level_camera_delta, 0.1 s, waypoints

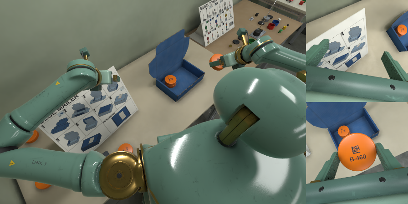R 302 526 568, -29 77 58, 89 0 45, 75. L -201 527 460, 1 79 62, 100 -2 1, 110. Base. Camera 868, 0 83 55, 100 -1 0

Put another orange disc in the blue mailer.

R501500500500500500486 L470502491498495500500 B500500500
